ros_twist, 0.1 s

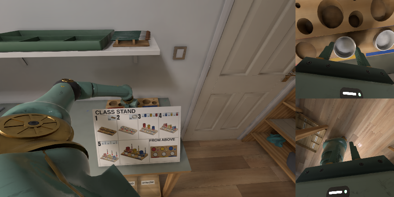R 361 -271 143, 5 0 -100, 0 -100 0, 30. L 476 529 48, 24 11 -97, 42 -91 0, 66. Base. Head 41 39. Camera 116 57 628, 58 51 -63, 66 -75 0

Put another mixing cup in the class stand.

right_twist: {linear: {x: 0.000, y: 0.000, z: 0.000}, angular: {x: 0.00, y: 0.00, z: 0.00}}
right_gripper: {position: 0.030}
left_twist: {linear: {x: 0.005, y: -0.003, z: -0.009}, angular: {x: 0.00, y: 0.00, z: 0.00}}
left_gripper: {position: 0.060}
cmd_vel: {linear: {x: 0.000, y: 0.000}, angular: {z: 0.00}}
head: {pan: 0.00, tilt: 0.00}
